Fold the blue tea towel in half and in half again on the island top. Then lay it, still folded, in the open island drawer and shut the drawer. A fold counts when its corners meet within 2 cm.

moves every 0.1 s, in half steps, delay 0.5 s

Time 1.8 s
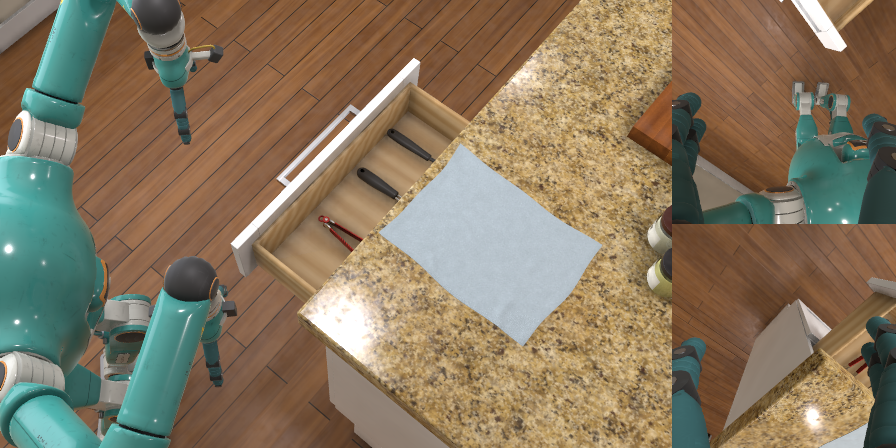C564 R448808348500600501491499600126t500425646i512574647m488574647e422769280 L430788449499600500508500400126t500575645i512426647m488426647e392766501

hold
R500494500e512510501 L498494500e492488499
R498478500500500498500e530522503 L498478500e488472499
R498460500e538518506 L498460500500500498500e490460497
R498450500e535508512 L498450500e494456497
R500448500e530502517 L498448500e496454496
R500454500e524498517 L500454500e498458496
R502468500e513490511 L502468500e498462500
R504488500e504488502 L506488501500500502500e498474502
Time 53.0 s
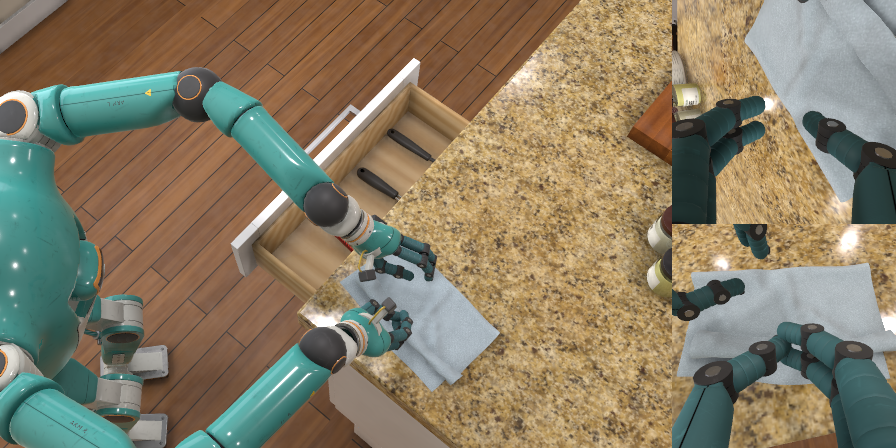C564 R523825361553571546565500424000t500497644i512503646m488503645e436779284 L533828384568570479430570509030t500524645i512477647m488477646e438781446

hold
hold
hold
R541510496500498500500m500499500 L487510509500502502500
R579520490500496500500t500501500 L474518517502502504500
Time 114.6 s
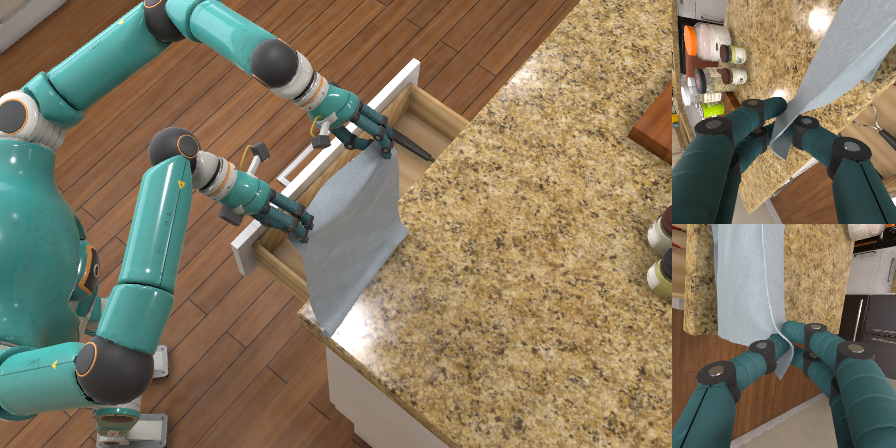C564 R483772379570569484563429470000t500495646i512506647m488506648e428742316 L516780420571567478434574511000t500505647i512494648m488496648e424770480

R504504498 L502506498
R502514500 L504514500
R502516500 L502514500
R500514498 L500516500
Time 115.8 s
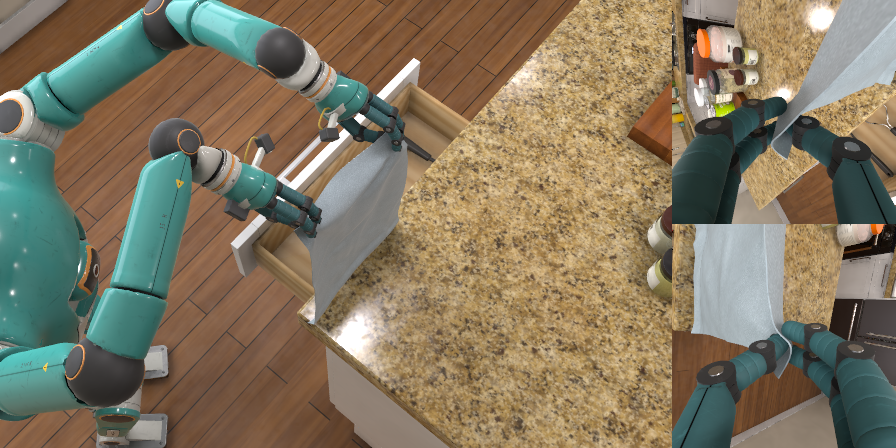C564 R486763376571569485564429472000t500495646i512506647m488506648e426741315 L520771417571567479434574512000t500505647i512494648m488496648e426766471

R544558464 L544554464
R542556464 L544552465
R542558466 L544554465500500498500
R544558464 L544558464498500494500
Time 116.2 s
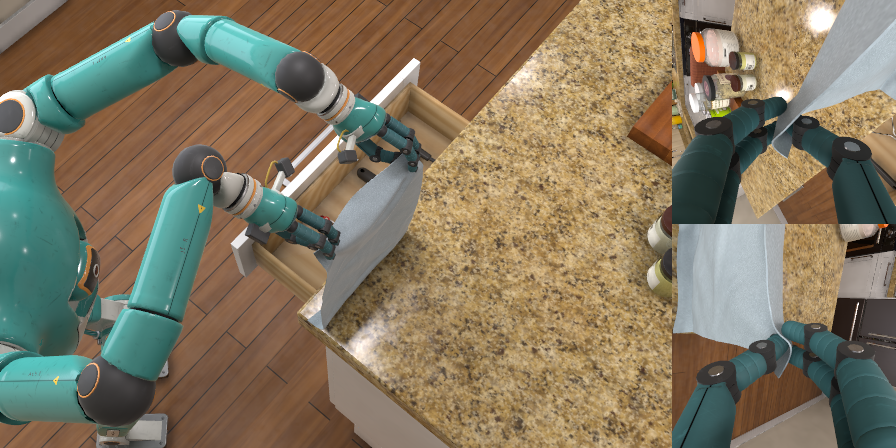C564 R494772370570569485564429472000t500495646i512506647m488506648e429746309 L527779411571567479434574512000t500505647i512494648m488496648e431769464

R546562463e511530479 L544560462495498488500
R540560466e509526483 L540560466495498482500
R531558472 L531558474495500480500
R513550489500498500500 L513548487498502492500
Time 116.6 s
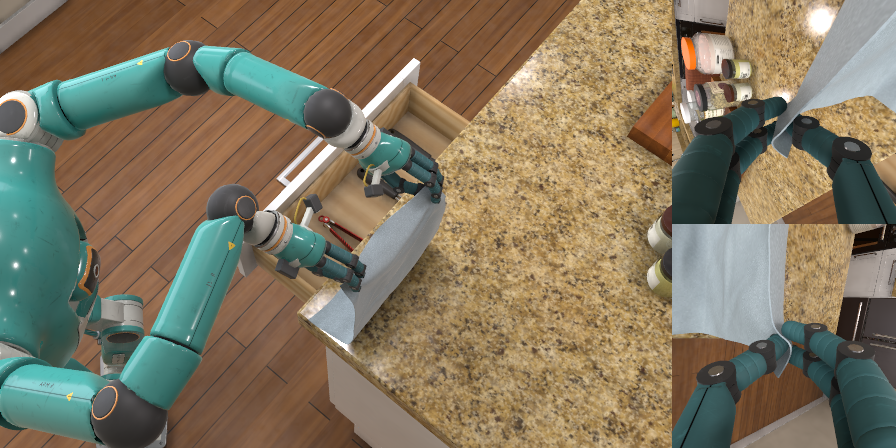C564 R503785362570569485564429472000t500495646i512506647m488506648e432752303 L537791403571567479434574512000t500505647i512494648m488496648e435775453

R498540502 L500536500500500504500
R494522504 L494520504502500506500
hold
L500500500
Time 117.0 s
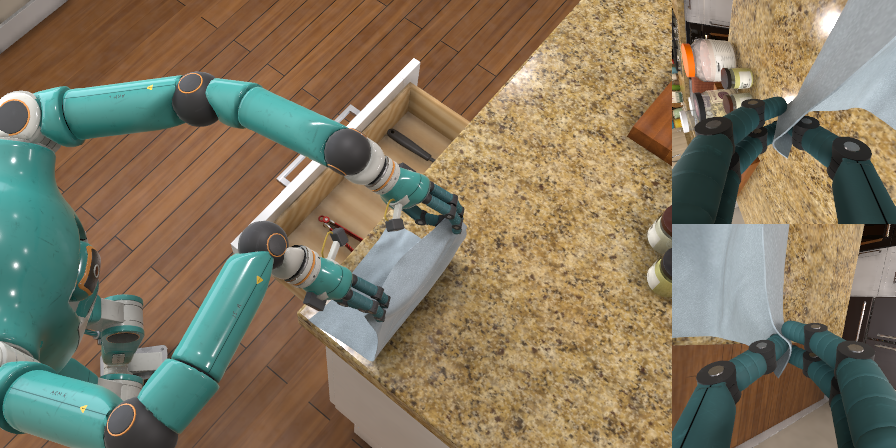C564 R513798354570569485564429471000t500495646i512506647m488506648e434759299 L547804396576561478440579510000t500505647i512494648m488496648e438783444

hold
hold
hold
R500500500
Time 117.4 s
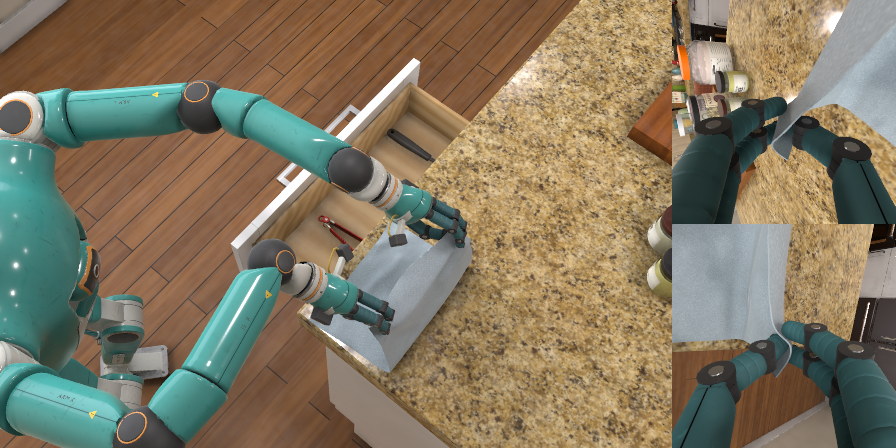C564 R515806353571569485564429472000t500495646i512506647m488506648e436763297 L548812394577560478441580510000t500505647i512494648m488496648e439788444

hold
hold
hold
hold
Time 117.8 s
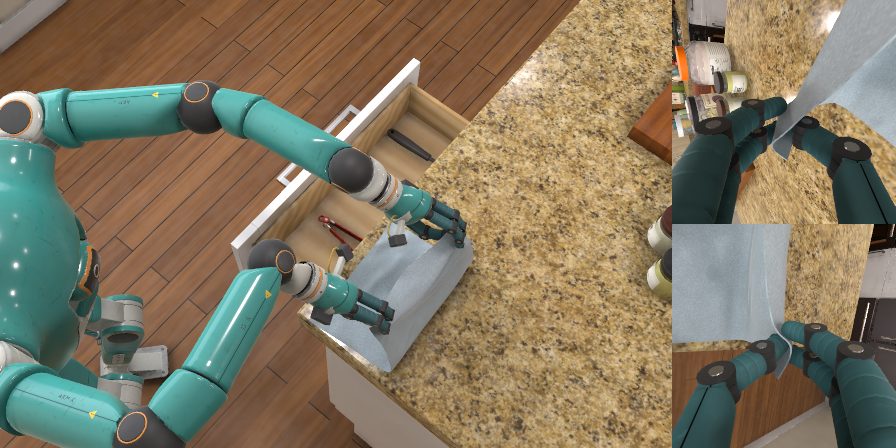C564 R514807353571569485564429472000t500495646i512506647m488506648e436763297 L548813394577560478441580510000t500505647i512494648m488496648e439788444

hold
hold
hold
hold
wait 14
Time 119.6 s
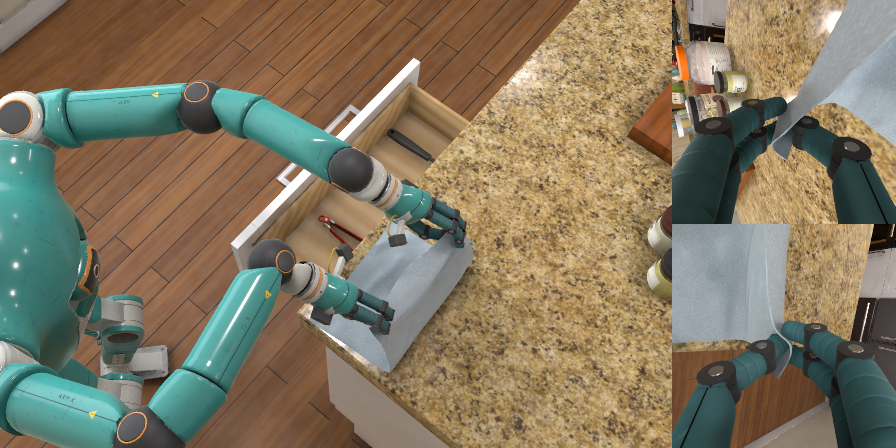C564 R514807353571569485564429472000t500495646i512506647m488506648e436763297 L548812394577560478441580510000t500505647i512494648m488496648e439787444

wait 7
R484516507502506500500 L488514507506504508500
R471532516502510500500 L477528511513506515500
R465534522502508500500 L471532518513506511500
R463530526502506500500e505498516 L467528520508506504500
R464526530502506500500 L465526528506506500500
R466522530 L468524530
R479514519 L479514519502502500500
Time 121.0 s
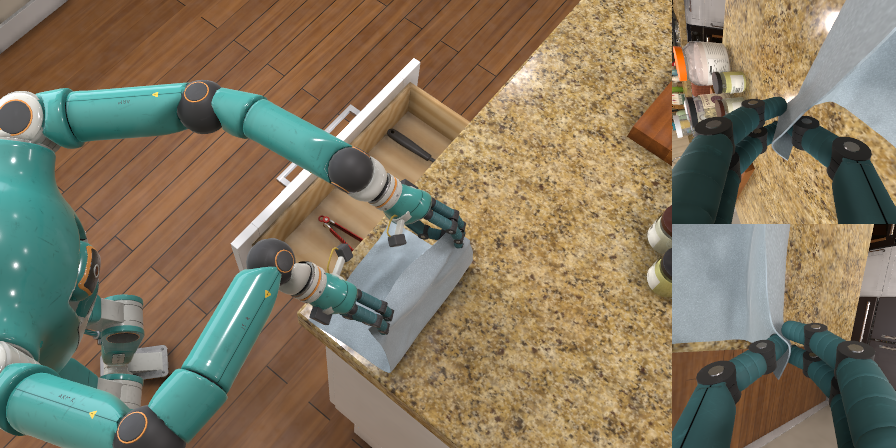C564 R513808353570569484564429470000t500495646i512506647m488506648e436763297 L547814395575562478439578512000t500505647i512494648m488496648e439787444

R492506506
hold
hold
hold
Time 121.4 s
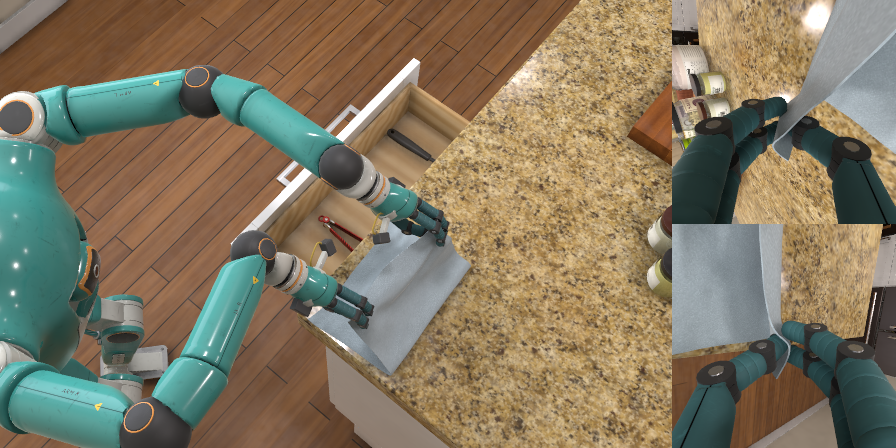C564 R505815359570569482562429466000t500495646i512506647m488506648e438764301 L540820399572567480437574521000t500505647i512494648m488496648e438789454

hold
L500500500
hold
hold
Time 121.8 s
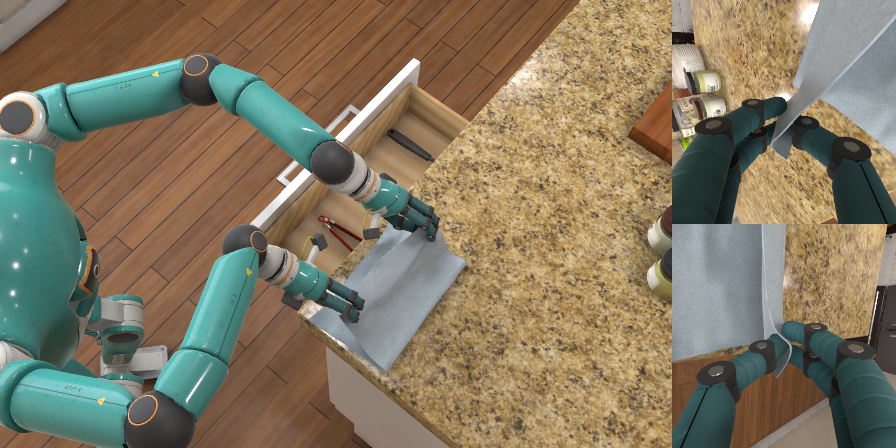C564 R503817361569570481562429465000t500495646i512506647m488506648e438764302 L537822402572567480437574522000t500505647i512494648m488496648e437789459

hold
hold
hold
hold
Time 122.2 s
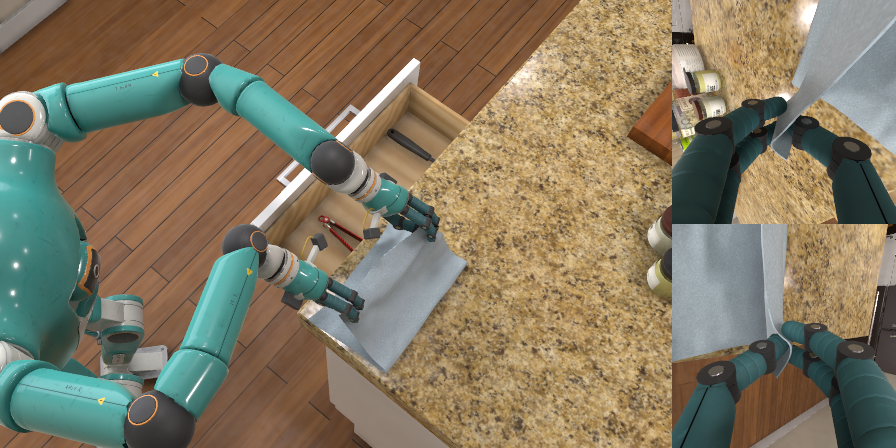C564 R503817361569570481562429466000t500495646i512506647m488506648e438764302 L537822402571567480437574522000t500505647i512494648m488496648e437789459

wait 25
R486520509 L484514509
R471540516 L469528516
R465548520 L465536520
R469544518 L469536518
R469546516e509510518 L469540518
R471542516 L469542518
R473540516 L473540516498502502500
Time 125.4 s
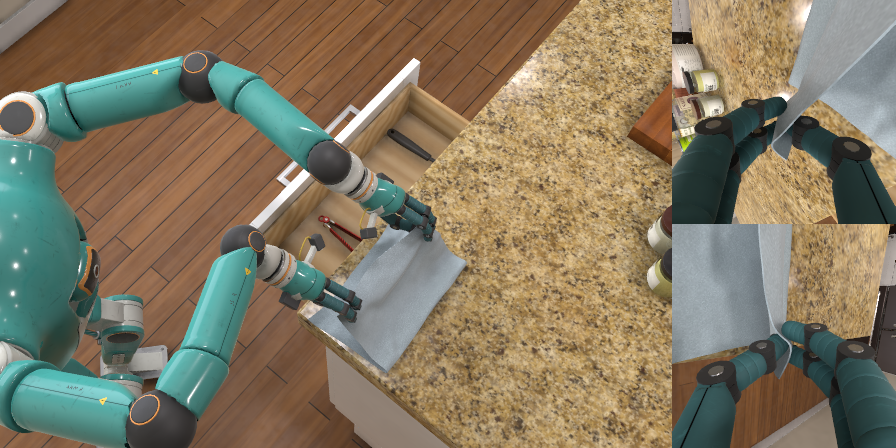C564 R500820363569570481562429466000t500495646i512506647m488506648e439765303 L535824403572567480437574522000t500505647i512494648m488496648e437789461

R477538513 L477538513
R484532509 L482532509
R488522507 L488524507
R494512504 L494512504
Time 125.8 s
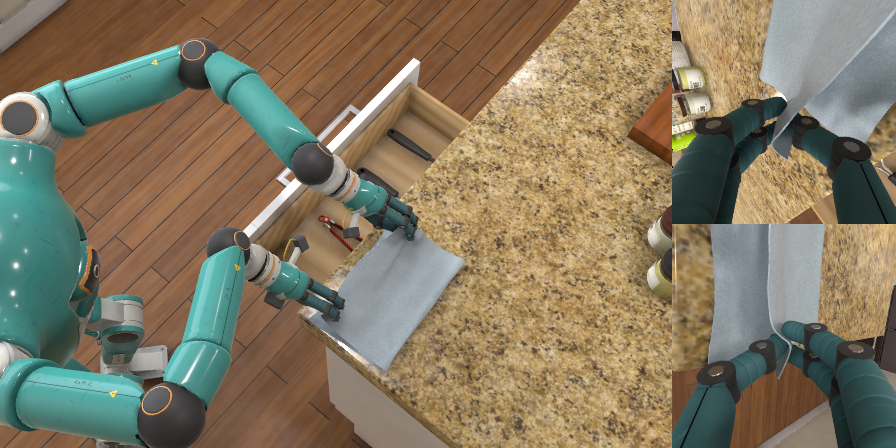C564 R494830366569569481562429466000t500495646i512506647m488506648e441768306 L528832407572567480437575522000t500505647i512494648m488496648e434792471

hold
hold
hold
hold
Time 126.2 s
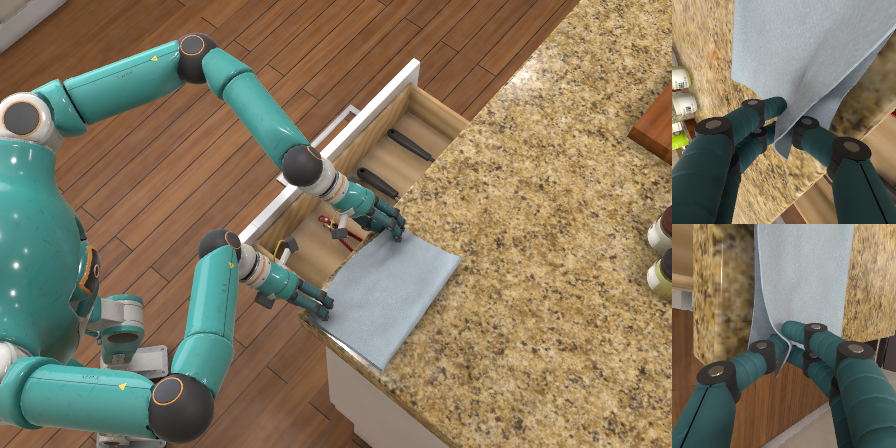C564 R489837369569570481562429466000t500495646i512506647m488506648e443771310 L524839409571567479437574522000t500505647i512494648m488496648e432796476

hold
hold
hold
hold
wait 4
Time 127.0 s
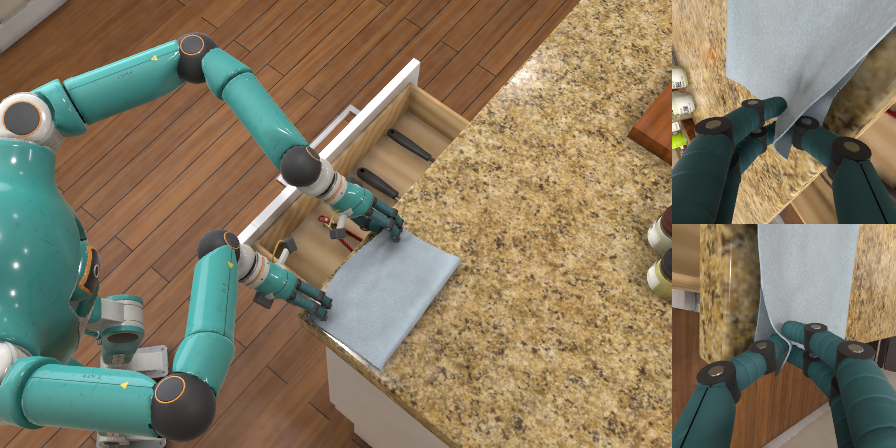C564 R489838369569570481562429466000t500495646i512506647m488506648e444772310 L523840410571567479437574522000t500505647i512494648m488496648e431797477

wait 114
R500498498 L502498500
R502496498t500509495i500494497m500493496 L504496498t500481488i500515492m500515491
R504494498t500494498i500506499m500505498 L504496498t500500496i500499497m500498497
R506496498t500483499i500517499m500516498 L504496498t500516499i500484499m500483499
R504496498t500481500i500518500m500517499 L504494500t500522500i500482500m500480500
R504496498t500482500i500515500m500516500 L504494500t500522501i500481501m500479500
R504494498t500490500 L504494500t500511500i500490500m500489500
R504494498 L504496498m500496500
R502496500t500499500 L502496500i500499500
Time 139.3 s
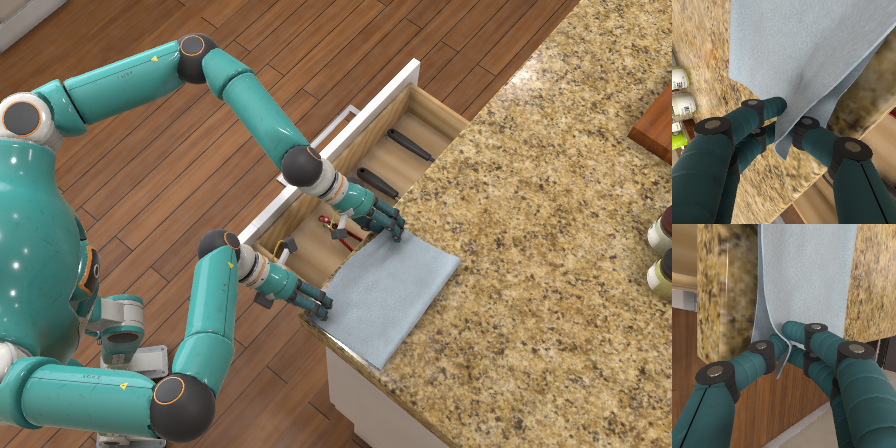C564 R489837369569570481562429466000t500495646i512507647m488507647e444772310 L524840410571567479437574522000t500505646i512494647m488495647e432796477

R498496502 L498496504
R492496506 L492496508
R489496511 L489496511
R487496513 L489496513
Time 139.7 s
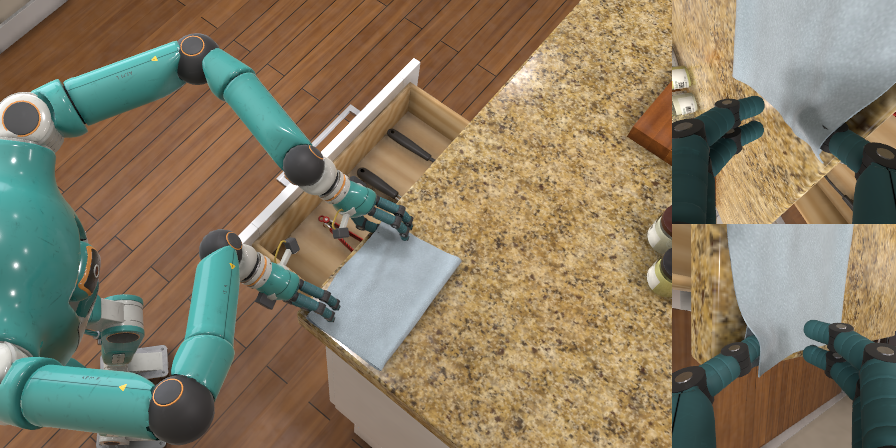C564 R490836369569570481562429466034t500474645i512525646m488524646e443772309 L524838409571567479437574522035t500527645i512475647m488474647e432796476

R485496513e499488512 L485498513
R481496515 L481498517
R477496521t500495500i500505500m500505500 L475496519t500504500i500495500m500496500
R479494519t500493500i500507500m500507500 L477494519t500507500i500493500m500493500
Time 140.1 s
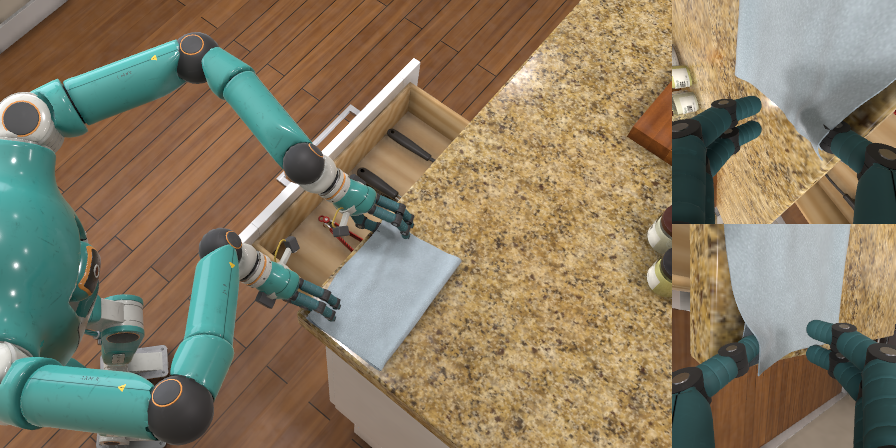C564 R490835369569570481562429466036t500473645i512526646m488526646e443771309 L524838410571567479437574522036t500527645i512474647m488474647e431795477

R485486513 L485484513t500506500m500494500
R492466504 L492466506
R500448500 L500448500
R508444492500498500500 L504446494500496502500
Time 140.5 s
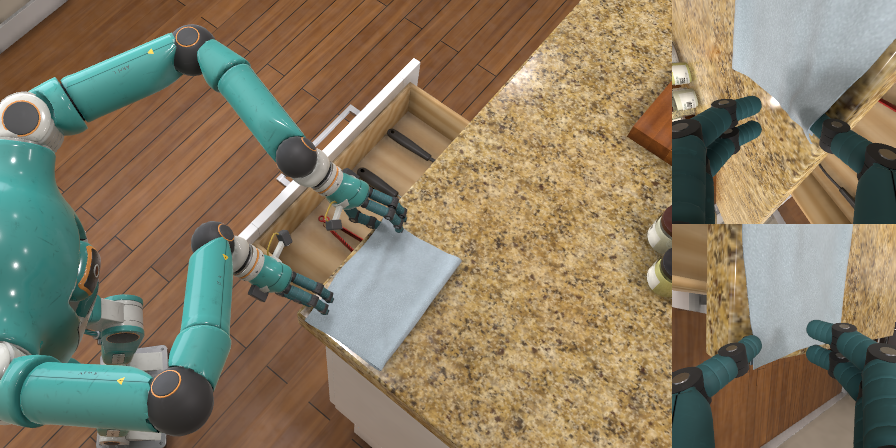C564 R486834372569570481562429466036t500473645i512526646m488526646e443769312 L521837413571567479437574522036t500527645i512474647m488474647e429794481

R515454483500494502500 L507454488496492504500
R529460472500488504500e481482453 L513462479492488508500
R540462462498484506500e477482441 L519466473491484513500
R547466449498480508500 L522470465489478515500
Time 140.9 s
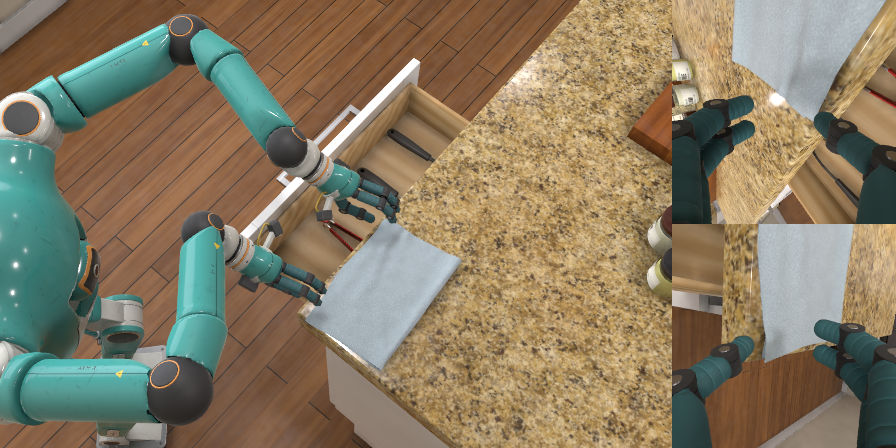C564 R483831375569570481562429466049t500466645i512532646m488533646e443768315 L517833416571567479437574522049t500534645i512468647m488468647e427792485

R551470447498476508500 L522474461487476517500
R534484464500484506500 L513486473493484510500
R511494487500494502500
R500498502
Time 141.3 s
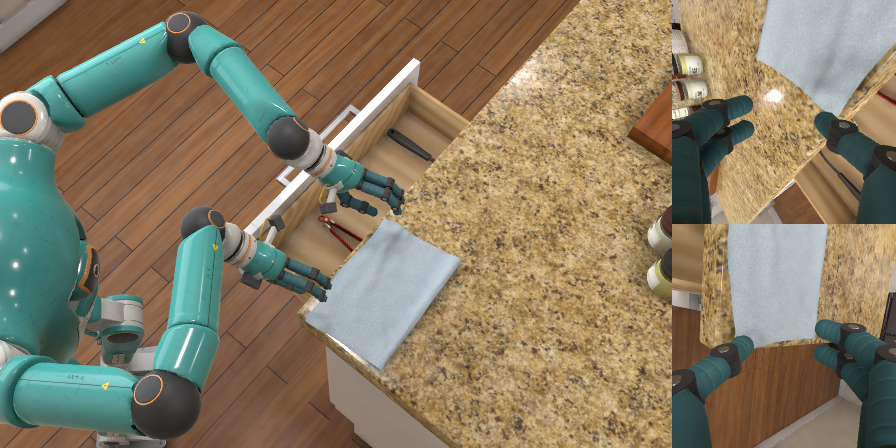C564 R486820372569571485564430469050t500466645i512533646m488533646e439763308 L519822414570569480433573516049t500534645i512467647m488467647e429787481

L500500504
hold
hold
R518506467498470492500t500491500i500509500m500509500 L471502480500496500500t500508500i500492500m500491500
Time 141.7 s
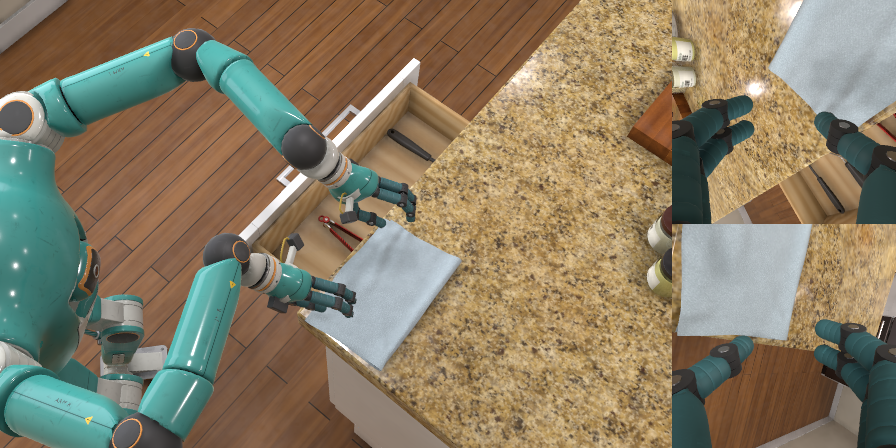C564 R495814362567574494572434479050t500466645i512533646m488533646e435763295 L522817406565574485425566500049t500534645i512467647m488467647e433784469

R535510436493438482500t500485500i500515500m500515500 L442504459502494500500t500509500i500491500
R538516422495430480500 L433504446506492500500
R534520430497436480500e432536400 L435506446506492500500
R529524446499444482500 L439512451504492500500
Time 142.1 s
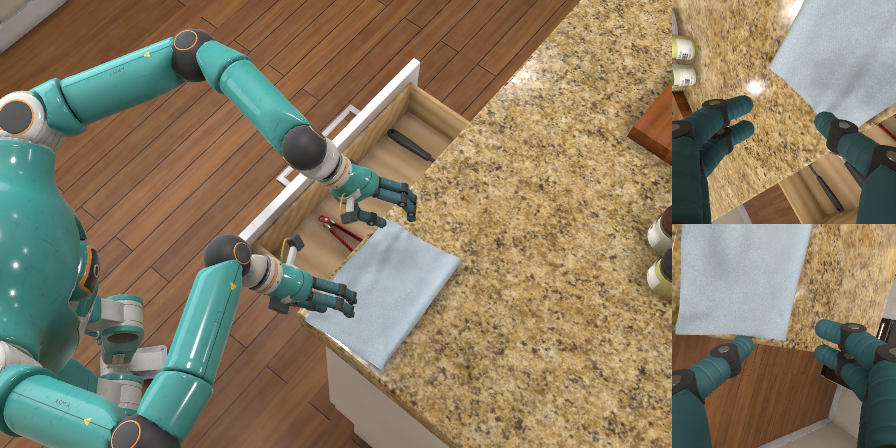C564 R495814362567574494572434480050t500466645i512533646m488533646e435763294 L523817407565574485425566500049t500534645i512467647m488467647e433784469

R524526459501452486500 L441512451504492502500m500499500
R516528471501466490500 L443514445504492502500
R509530481502476492500 L445516443504492500500
R504534496502482494500 L447524445504494500500
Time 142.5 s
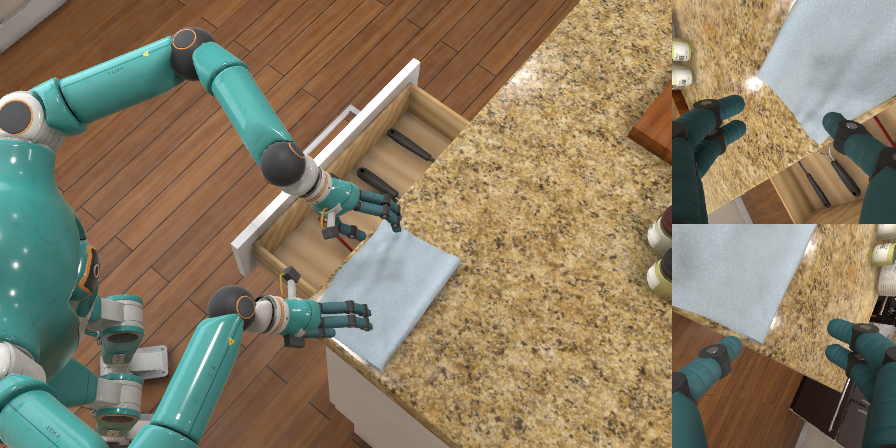C564 R502816352572567516567426507074t500454646i512545647m488545646e426769276 L513818400566574489425567498065t500542645i512460647m488460647e433782468

R500542500500486496500 L449536445506494502500
R498550502500490496500 L451548443506492502500
R500554504502492498500 L453556439504492502500
R498558508 L455562438504494502500
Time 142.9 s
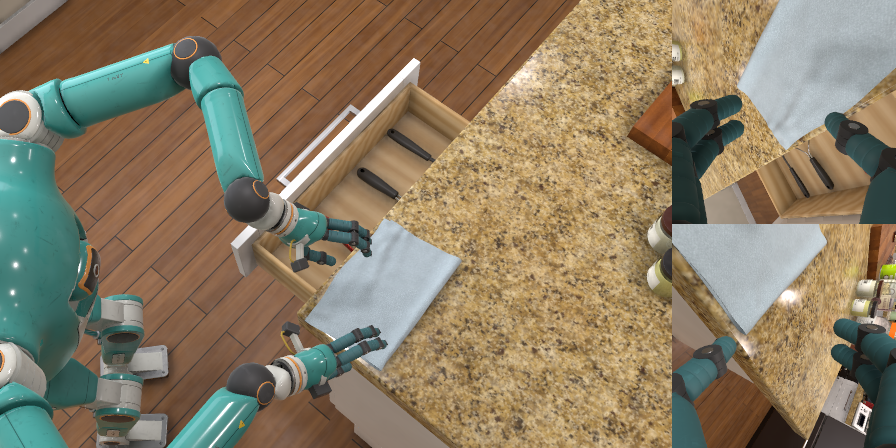C564 R507821343569559541552420528079t500451645i512548646m488548646e417775264 L500820388567574496426567496067t500543645i512458647m488458647e435780461

R499558512500498498500 L459562444504494500500
R499536510500498498500 L474540465502496500500
R500512502 L491514488
hold
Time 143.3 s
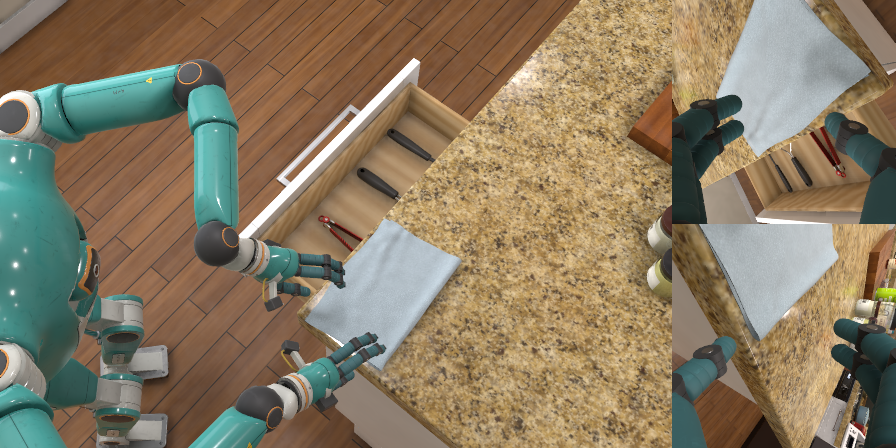C564 R507830342567557549546418533079t500451645i512548646m488548646e417778263 L489827376567574502426567494067t500543645i512458647m488458647e438782448

hold
R502516500 L502518502
R504532500 L506534506
R504538502 L508540508
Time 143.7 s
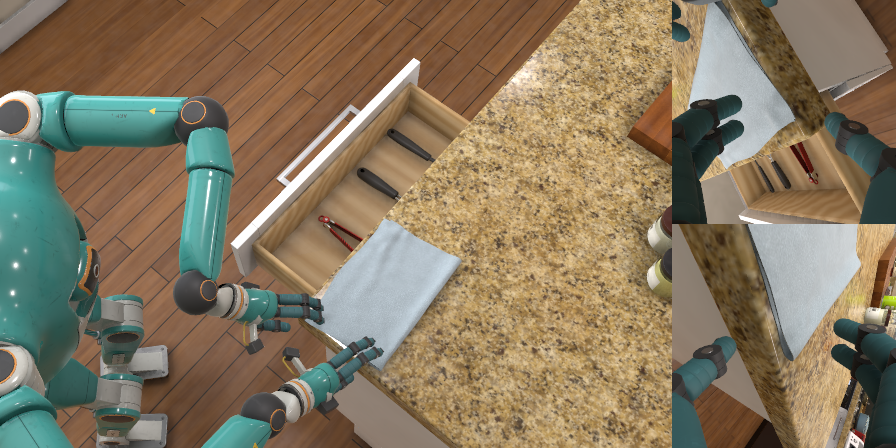C564 R507841344566556551544417534079t500451645i512548646m488548646e420784264 L480839365567574507426567493067t500543645i512458647m488458647e438787435

R504536502e508516504 L510538507
R504538500e508516504 L508538506
R504536500e508524504 L506534506
R502524500e506516504 L504524504
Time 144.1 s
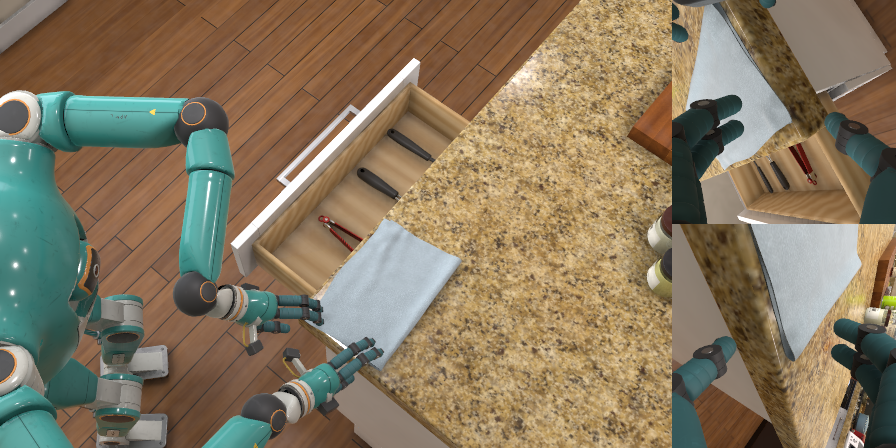C564 R507842344566556551544417534079t500451645i512548646m488548646e420785264 L480841365567574507426567493067t500543645i512458647m488458647e439788435

Re502504502
Rm500497501 Li500504500m500504500
Ri500496501m500496501 Li500506501m500505500
Rm500495501 Li500507501m500507500
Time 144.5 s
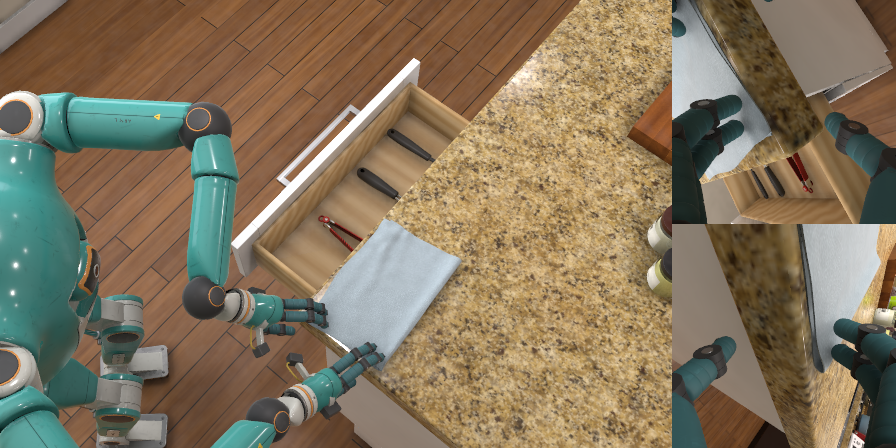C564 R508850345566556551544417534079t500451645i512548646m488548646e422789265 L482849366567574507426567493067t500543645i512458647m488458647e439793436

Ri500495501m500494501 Li500508501
Ri500494501m500493501 Li500509500m500508500
R500508498i500493501 L500510502i500510500m500509500
R493506490m500492500 L496510496m500510500
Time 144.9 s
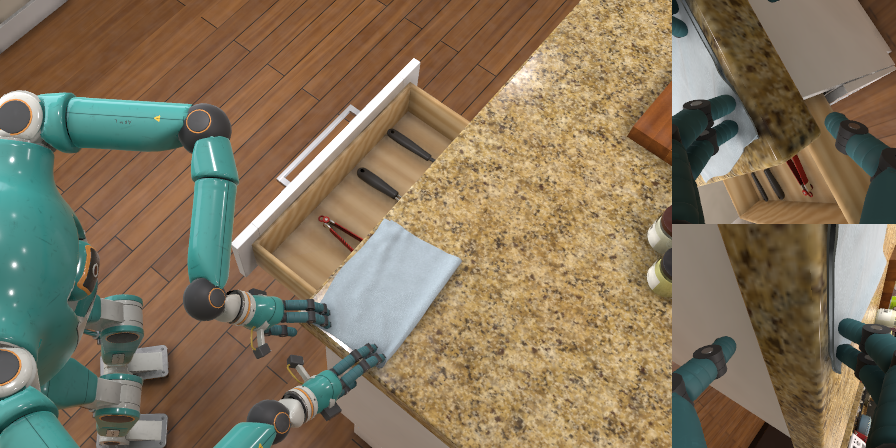C564 R508852345566555551543416534083t500451645i512551646m488551646e422792265 L483851367568573506427568493072t500543645i512453646m488454646e439794436

R487506483i500493500 L491508490i500511501m500510501
R483504477i500492500m500492500 L487506485500500506500i500512501m500511501
R483504475m500492501 L485506483i500512500m500511500
R483504475i500493500m500492501 L485506483i500512500m500511500
R483504479 L487506485i500512500
R489500485i500494500m500493500 L491502490m500510500
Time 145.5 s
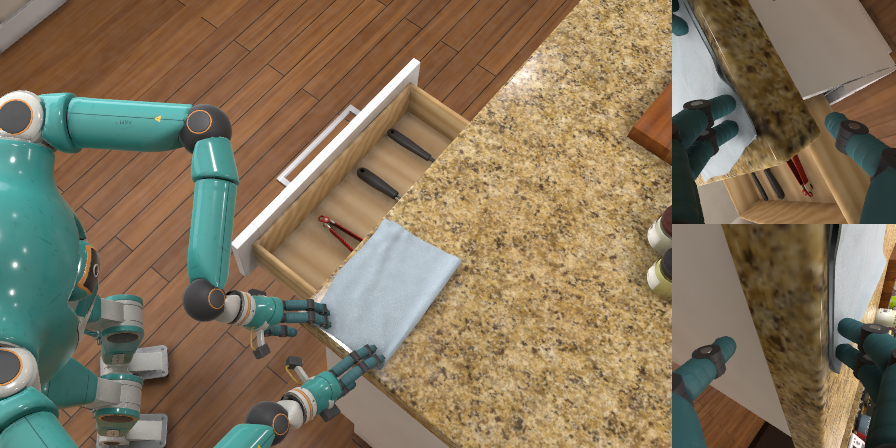C564 R507852344566555551543416534082t500451645i512550647m488551646e422792264 L482851366568573507428569492071t500543645i512454646m488454646e439794435

R498496492 L496496496
R500492498 L500494500i500505499
R500490500i500497500m500497500 L500492500i500502499
R500492500i500501500m500500499 L500494500i500499499m500504499
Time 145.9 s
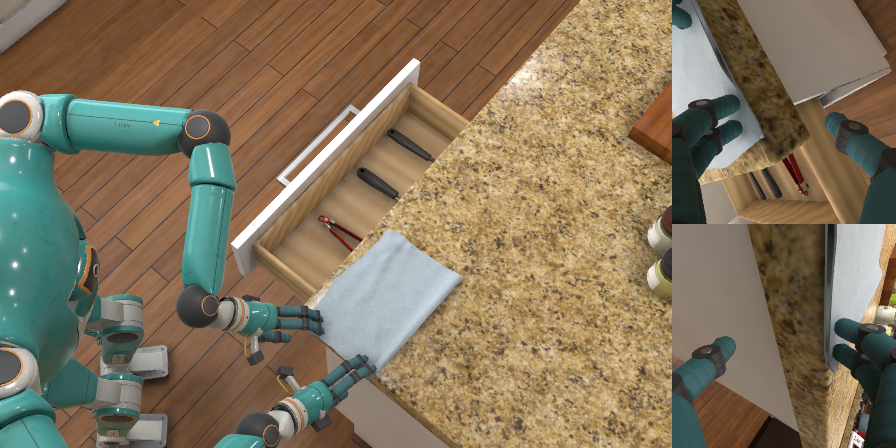C564 R504852339566555551543416534080t500451645i512548647m488548647e418790261 L480850363568573507427568492067t500543645i512458647m488457647e439793433

Ri500504500m500504500 L500496500i500494500m500501500
Ri500505500m500506500 Li500492500m500499500
Lm500495500
Lm500494500
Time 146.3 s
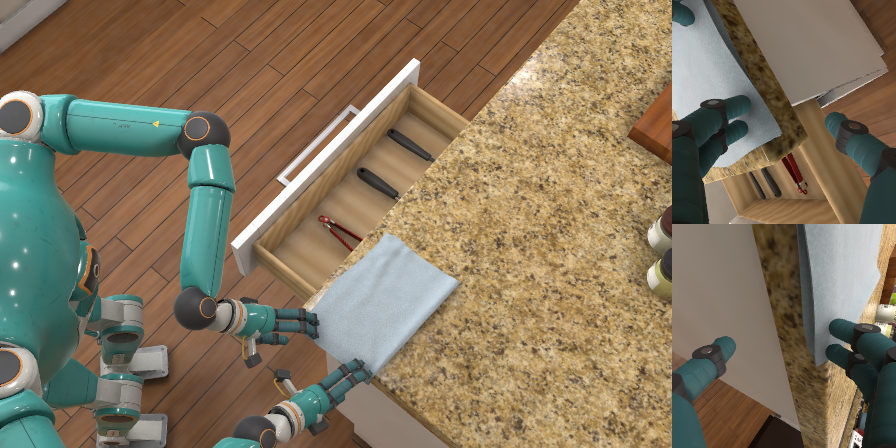C564 R503850338566556551544417534075t500451645i512543647m488543647e416788260 L479849362567574507426567493061t500543645i512466647m488463647e439793431

Lm500494500
hold
Rt500502500i500499500m500499500
R508500508t500506500i500495500m500495500 L512500503
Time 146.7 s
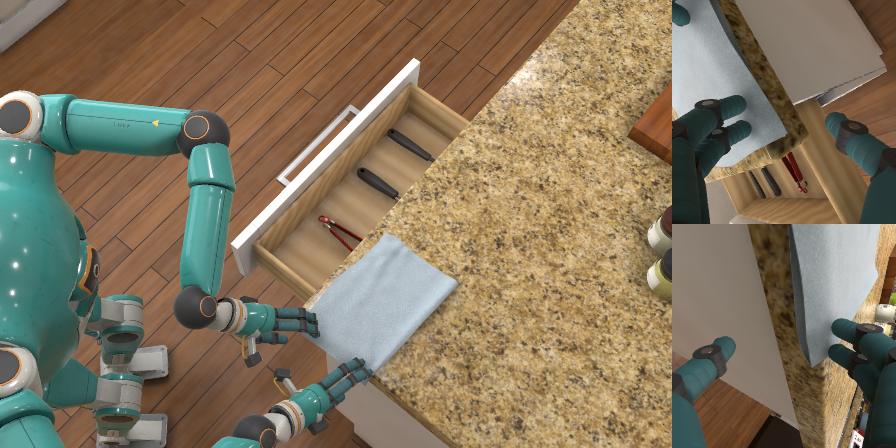C564 R503850338566556551544417534078t500451645i512547647m488546647e416787260 L479848362566575507426567493063t500543645i512461646m488465647e439792431

R523498521 L531500508
R534496528i500495500m500495500 L543500514
R534496530t500503500i500495500m500495500 L545500514t500499500i500501500m500501500
R523496521t500504500i500495500m500495500 L531498508t500495500i500505500m500505500
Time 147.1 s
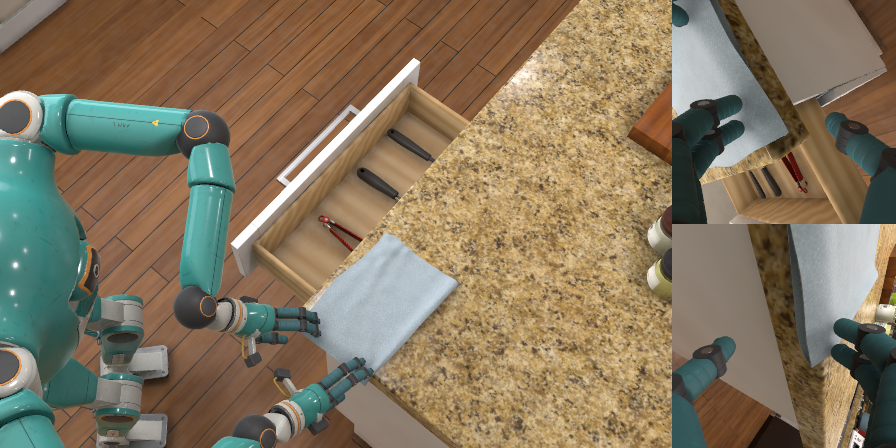C564 R503850338566556551544417534080t500451645i512548647m488548647e416787260 L479848362566575507426567493067t500543645i512459646m488459647e439792431

R508496508t500505500i500495500m500495500
R500494498t500505500i500495500m500495500 L500498500t500495500i500505500m500505500
R498494496t500505500i500495500m500495500 L498496498t500495500i500505500m500505500
R498494496t500505500i500495500m500495500 L498496498t500495500i500505500m500505500
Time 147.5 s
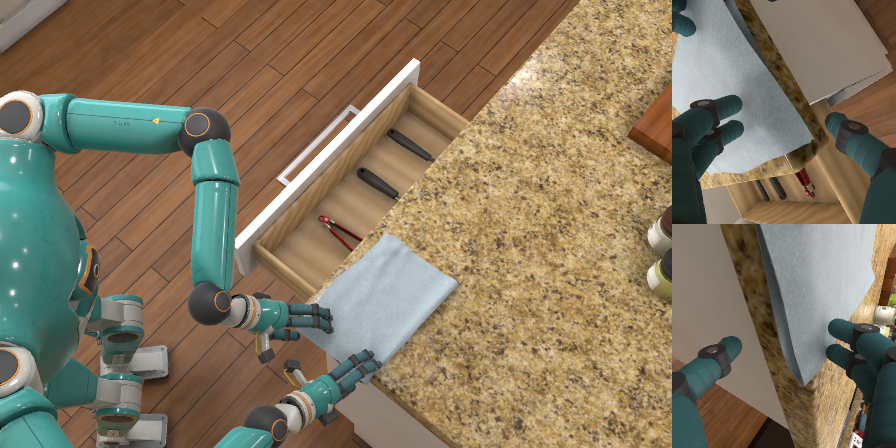C564 R508849342566556551544417534069t500456645i512543647m488543647e420788263 L486848364566575507426567492067t500543645i512459646m488458647e439792433

R498496498t500505500i500495500m500495500 L498496496t500495500i500505500m500505500
R498496498t500505500i500495500m500495500 L498496496t500495500i500505500m500505500
R498494498t500505500i500495500m500495500 L498496496t500495500i500505500m500505500
R498494496t500505500i500495500m500495500 L498496498t500495500i500505500m500505500
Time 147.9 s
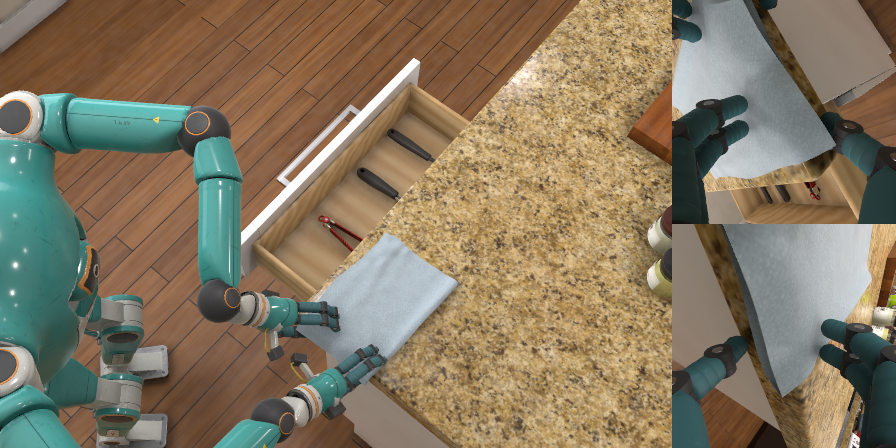C564 R510848344566556551544417534058t500462645i512537647m488537647e422787265 L488847365566575507426567493057t500538645i512464646m488463647e439792434

R498496496t500505500i500495500m500495500 L498496498t500495500i500505500m500505500
R498496498t500505500i500495500m500495500 L498496498t500495500i500505500m500505500
R498496498t500505500i500495500m500495500 L498496496t500495500i500504500m500505500
R498496496t500505500i500495500m500495500 L498496496t500495500i500504500m500505500
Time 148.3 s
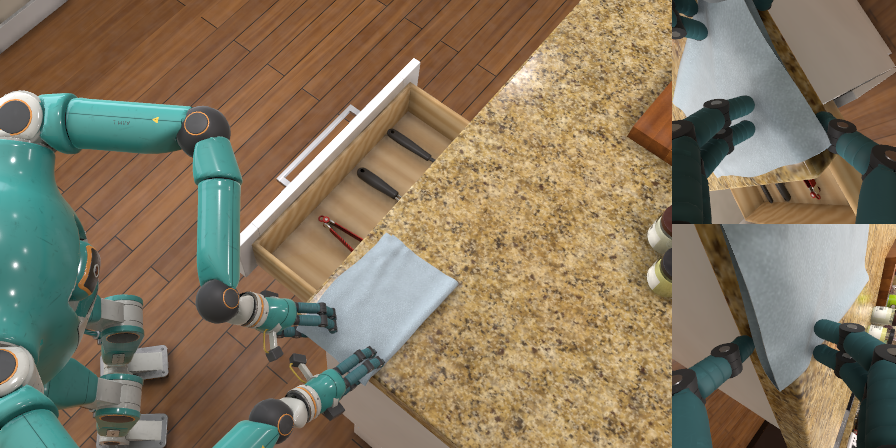C564 R510847343566556551544417534047t500468645i512531647m488532647e422787265 L488846364566575507426567493045t500532645i512469646m488469647e439792433

R498494496t500505500i500495500m500495500 L498496496t500495500i500504500m500505500
R498494498t500505500i500495500m500495500 L498496498t500495500i500504500m500505500
R498494498t500505500i500495500m500495500 L498496498t500495500i500504500m500505500
R498494498t500505500i500495500m500495500 L498496498t500495500i500504500m500505500
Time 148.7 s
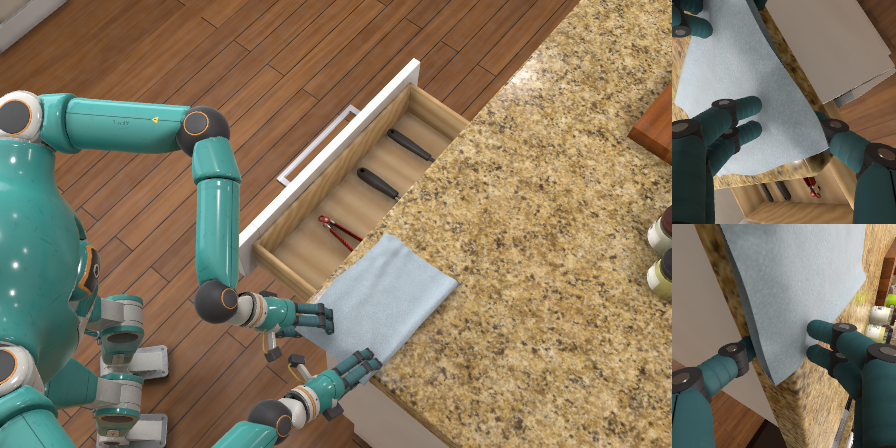C564 R509845343566556551544417534035t500474645i512526647m488526647e421786264 L488845364566575507426567493034t500526645i512475646m488475647e439791433

R498494498t500505500i500495500m500494500 L498496496t500495500i500504500m500505500
R498496498t500505500i500495500m500494500 Lt500495500i500504500m500505500
R498498496t500505500i500495500m500494500 L498498498t500495500i500504500m500505500
R498498496t500505500i500495500m500494500 L498498498t500495500i500504500m500505500
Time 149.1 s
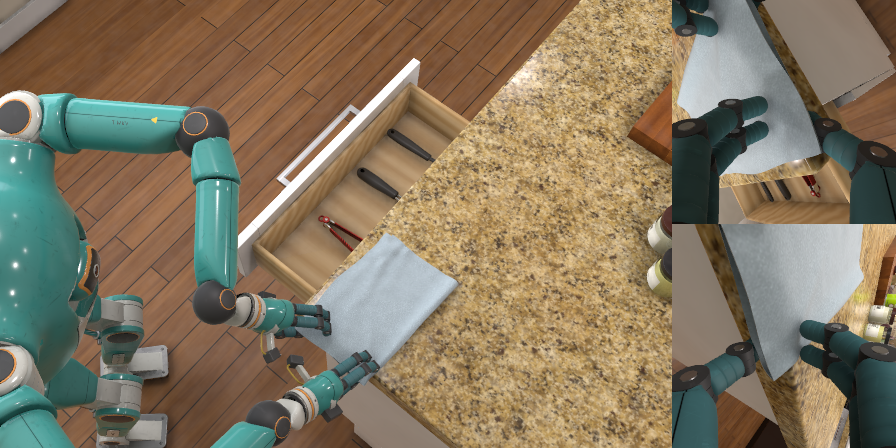C564 R509844342566556551544417534023t500480645i512520647m488520647e420785264 L487845363566575507426567493023t500520645i512479646m488480647e439790432

R498498498t500505500i500495500m500494500 L498498498t500495500i500504500m500505500
R498498498t500505500i500495500m500494500 L498498498t500495500i500504500m500505500
R498496496t500505500i500494500m500494500 L498498498t500495500i500504500m500506500
R498496496t500505500i500494500m500493499 L498498498t500495500i500505500m500506500
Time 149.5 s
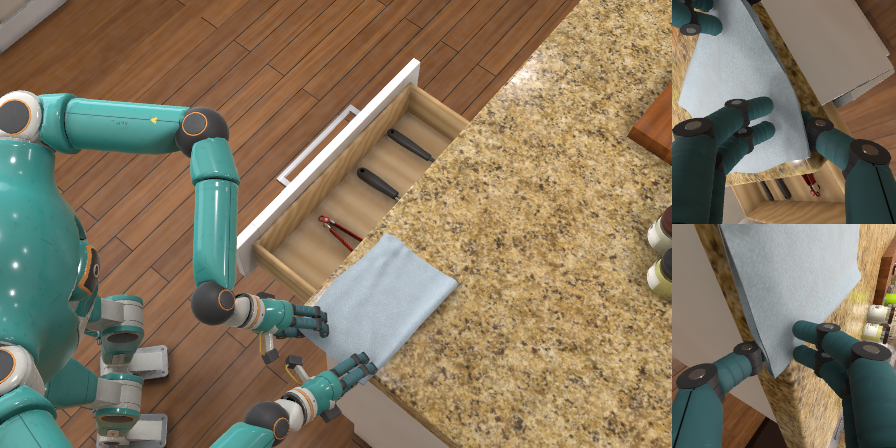C564 R508843342566556551544417534011t500486645i512514647m488514647e419784264 L487844362566575507426567493012t500514645i512484646m488486647e438790432

R498498498t500505500i500494500m500493499 L498498498t500495500i500505500m500506500
R500500498t500506499i500493499 L498500498t500494499i500505500m500507499
R500500498t500508497i500493497m500493497 Lt500498499i500506500
Rt500517491i500486493m500485493 Li500507499m500504498
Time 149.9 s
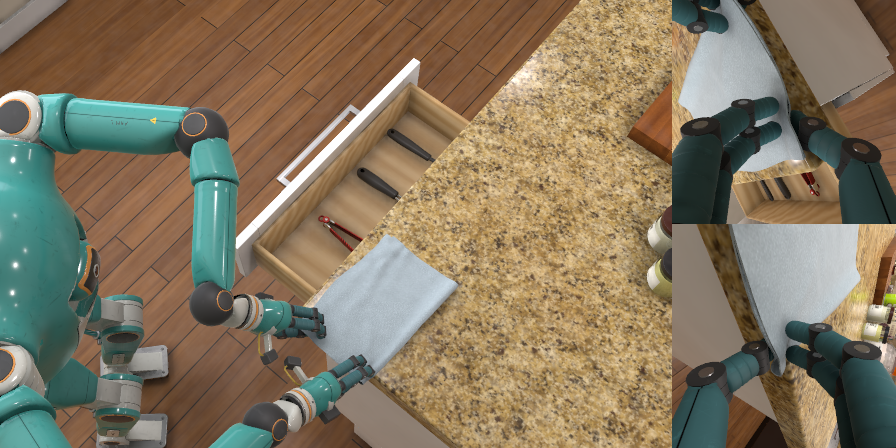C564 R508843341566556551544417534000t500491645i512509647m488508647e419783263 L486843362566575507426567493001t500508646i512488646m488492647e438790431

Rt500524486i500480490m500479489 Li500508499m500504498
Rt500525485i500480489m500478488 Lt500492496i500506497m500508496
Rm500479489 Lt500483492i500512494m500514494
Ri500481490 Lt500476487i500518490m500520490
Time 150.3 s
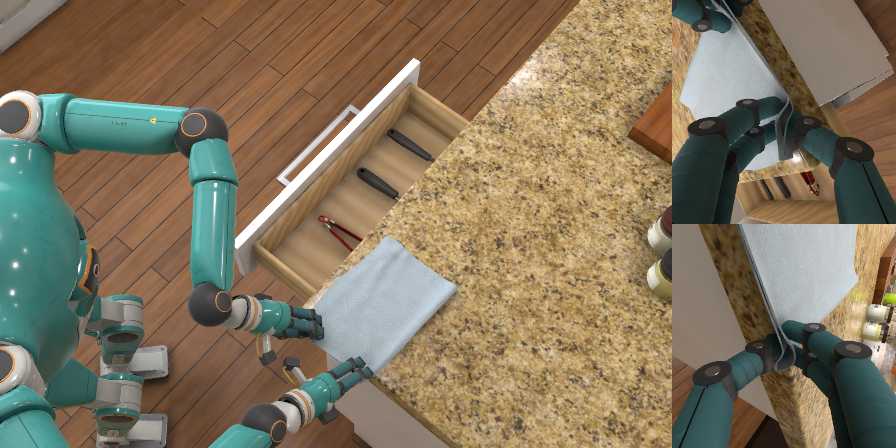C564 R507842341566556551544417534000t500492647i512506648m488506648e418783263 L486843361566575507426567492000t500507647i512490648m488493649e438790431

Lt500474485i500519490m500522489
hold
Lm500521489
hold
Lt500476486
hold
R500500498 L498500498
R498494494 L491496490
R493486490 L485488483
R493476490 L485478485
R496470494 L489472489
R502464502500500502500 L496466498
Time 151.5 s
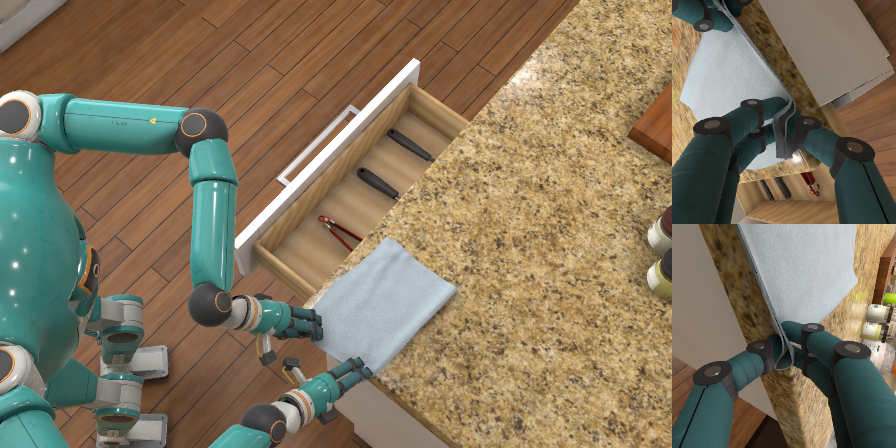C564 R507842341566556551544417534000t500494646i512504647m488505648e418783263 L486843361566574507426567492000t500506646i512494647m488495648e438790431

R506456508500502502500 L502458506
R513444513498504502500 L511448513
R515440515498504502500 L513444515498502500500
R511460511500502502500 L509460512
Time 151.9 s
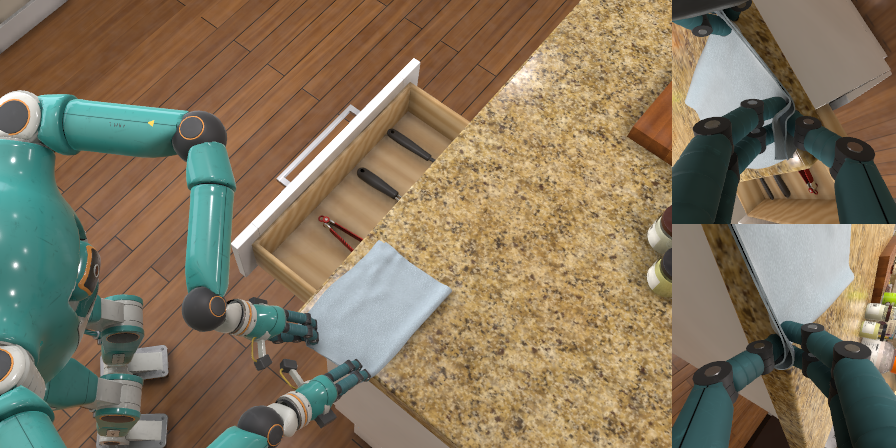C564 R506839339566556551544417534000t500494646i512504647m488505648e416781262 L484840359566574507426567493000t500506646i512494647m488495648e438788428

R504486506
hold
hold
hold
